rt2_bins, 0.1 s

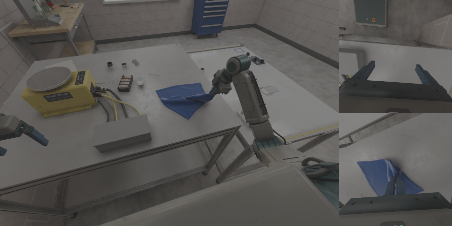R 596 -398 1008, 31 14 -94, -94 21 -28, 4. L 450 378 1090, 0 0 -100, 0 100 0, 110. Camera 129 -22 1490, 62 -18 -76, -28 -96 0

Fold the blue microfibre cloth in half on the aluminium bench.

0 135 128 132 121 124 133 255 128 128 128 128 128 128 0
